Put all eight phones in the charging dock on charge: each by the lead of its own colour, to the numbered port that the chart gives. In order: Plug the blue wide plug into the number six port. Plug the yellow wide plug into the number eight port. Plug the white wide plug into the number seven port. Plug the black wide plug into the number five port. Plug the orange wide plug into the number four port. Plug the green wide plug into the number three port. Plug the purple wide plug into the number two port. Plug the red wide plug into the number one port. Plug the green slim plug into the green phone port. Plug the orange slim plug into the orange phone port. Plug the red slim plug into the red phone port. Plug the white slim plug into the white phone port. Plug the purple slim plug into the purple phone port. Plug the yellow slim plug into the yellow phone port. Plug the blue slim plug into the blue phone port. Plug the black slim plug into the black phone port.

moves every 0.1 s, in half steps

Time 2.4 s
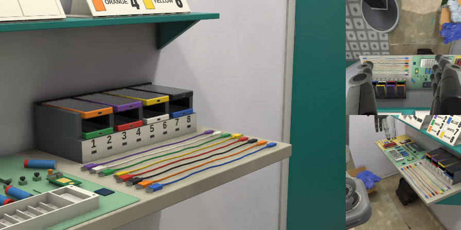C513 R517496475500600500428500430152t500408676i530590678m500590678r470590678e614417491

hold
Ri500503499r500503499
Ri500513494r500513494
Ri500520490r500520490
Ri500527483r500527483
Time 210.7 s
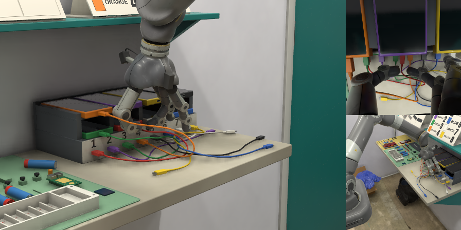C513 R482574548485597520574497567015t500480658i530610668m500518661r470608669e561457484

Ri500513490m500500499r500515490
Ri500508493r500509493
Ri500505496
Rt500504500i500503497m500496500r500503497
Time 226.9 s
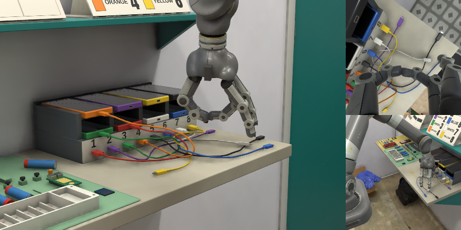C513 R520572560500598521598504480000t500486660i530595676m500504655r470595676e570445484

hold
hold
R504502498499514498500m500487494
R507502497496530495500t500511492i500505498m500490496r500504498
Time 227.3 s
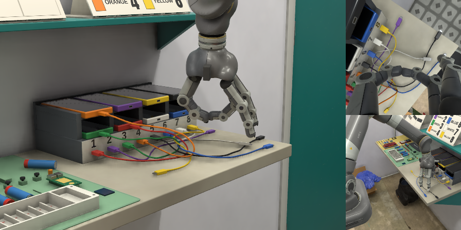C513 R520572560502598521596504474000t500486660i530595676m500504655r470595676e570446484

R515504500493548494500t500504495i500516491m500500501r500514492
R520506502492564492500t500497498i500521488m500509504r500523487
R523508499492574491500t500496499i500520487m500511505r500519488
R526508500492576491500t500497499i500515489r500514490
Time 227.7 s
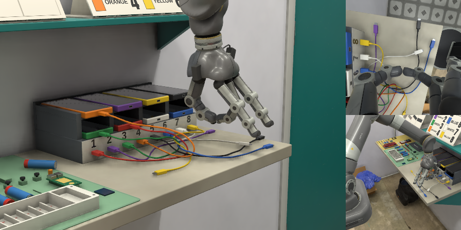C513 R525573559515598512574497433003t500485658i530615665m500511658r470616664e564452484

R527510502492574492500t500498500i500509492r500509492
R527512506491574493500
R525516507489572494500
R527520506488570497500
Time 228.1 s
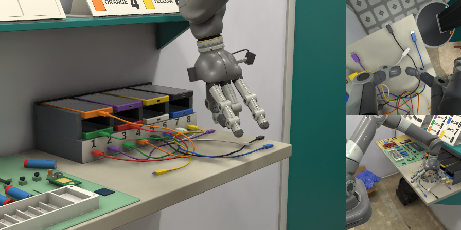C513 R531576559522597494526489404009t500483658i530624657m500515660r470624657e561458492

R527520506488568498500
R527518508488564498500
R520516507491548499500
R513512505494532501500
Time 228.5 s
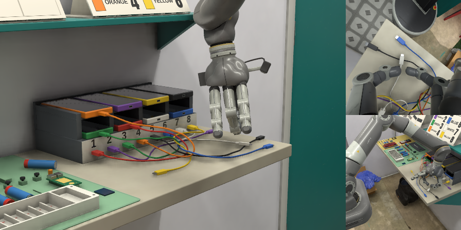C513 R536580560517596478479481404009t500483658i530624657m500515660r470625657e561460501

R507506501497516499500
hold
R500500500500502500500
hold
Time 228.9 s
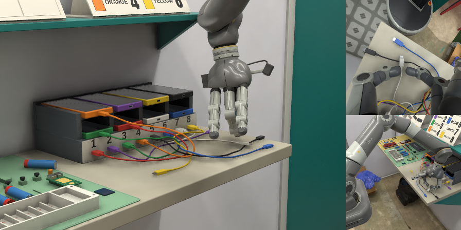C513 R536581560515596475472480406009t500483658i530624657m500515660r470625657e561461503

hold
hold
hold
R499508503498498501500t500499500m500501500
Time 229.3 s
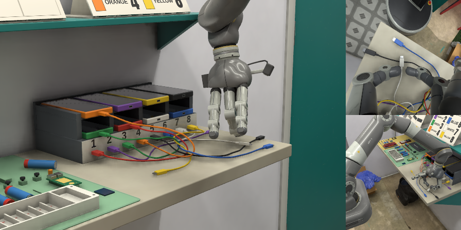C513 R537581561515596475471480406009t500483658i530624657m500515660r470625657e561461503

R497516503
R497518503
R499516503
R500510500
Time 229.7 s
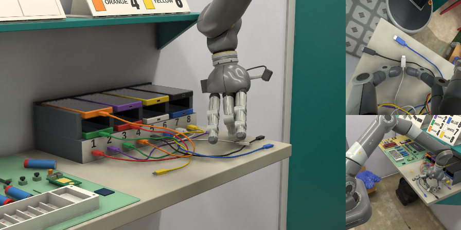C513 R536585561515596475472479406010t500482658i530624657m500516660r470625656e560464504

R500506500
R500504500
hold
hold
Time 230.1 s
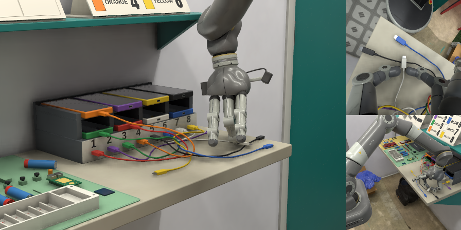C513 R536586561515596475472479406010t500482658i530624657m500516660r470625656e560464505

hold
hold
Rt500505500m500495500
hold
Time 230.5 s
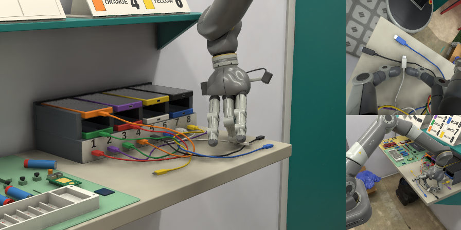C513 R536586561515596475472479406010t500482658i530624657m500516660r470625656e560464505

Rt500505500m500495500
Rt500499500m500499499
Rt500501498i500498502m500496497r500498502
Ri500494505m500495497r500495504
